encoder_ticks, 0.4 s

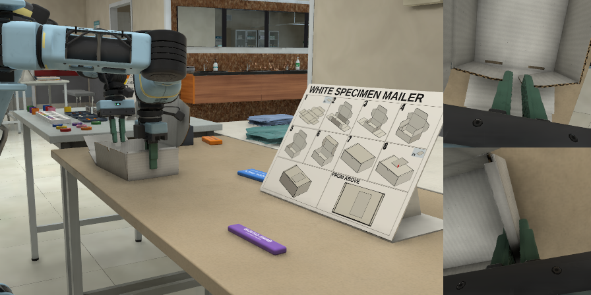R joints 112 26 -105 101 84 -74 77, 468 -92 39, 0 0 -100, 0 -100 0, 8. L joints 130 38 -123 106 -75 53 -36, 473 152 78, -3 -24 -97, -100 9 1, 14. Torso joints 423. Base. Camera -138 -1355 331, 54 82 -17, 83 -55 0
3324,2341,849,3198,3004,1200,2921,8,3522,2483,651,3259,1194,2653,1635,14,423,0,0,2048

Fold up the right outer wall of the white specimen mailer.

3318,2338,848,3190,3005,1205,2916,7,3518,2482,650,3255,1195,2652,1633,15,422,0,0,2048
